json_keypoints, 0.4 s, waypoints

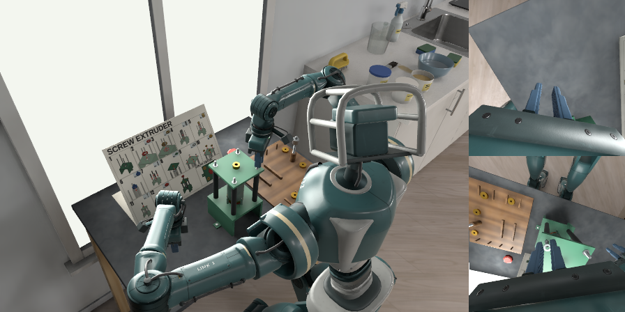R 327 20 270, 0 0 -100, -50 87 0, 14. L 352 340 85, 1 0 -100, 84 -54 1, 22. Base. Camera -268 654 1090, 55 -49 -68, -65 -76 2
{"right": {"points": [327.5, 20.1, 390.0, 335.8, 5.6, 269.9, 318.8, 35.2, 270.0]}, "left": {"points": [350.2, 340.6, 204.5, 369.4, 329.1, 84.8, 334.3, 351.8, 84.3]}, "base": [0.0, 0.0, 0.000]}

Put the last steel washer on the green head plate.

{"right": {"points": [326.2, 18.6, 382.0, 332.8, 6.9, 261.9, 319.1, 30.8, 262.0]}, "left": {"points": [351.5, 341.2, 204.8, 370.3, 329.0, 85.1, 335.2, 351.7, 84.6]}, "base": [0.4, 0.6, 0.000]}
